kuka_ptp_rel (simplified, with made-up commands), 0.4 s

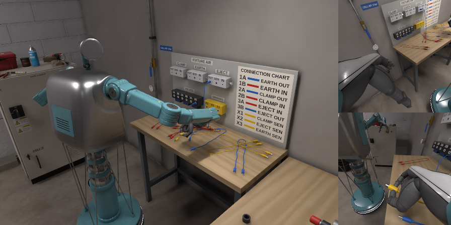R joints 5 74 -11 72 124 -97 -64, 276 -469 101, -54 32 -78, 52 85 -1, 3, tips 18 34 106, 18 59 107, 6 45 62. L joints -20 54 49 128 101 -86 1, 307 350 230, -17 -38 -91, -91 42 0, 96, tips 15 12 123, 21 -106 124, 4 -106 125. Torso joints 317. Base. Camera -716 -1128 790, 73 55 -41, 58 -81 -6

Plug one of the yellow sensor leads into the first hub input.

R: PTP_REL {A1 -18.44, A2 6.21, A3 10.34, A4 4.11, A5 13.82, A6 13.97, A7 6.78}
R: GRIP(0.0)
L: PTP_REL {A1 0.06, A2 0.08, A3 0.21, A4 0.07, A5 0.16, A6 -0.11, A7 0.16}
SET_torso({t1 -1.2})
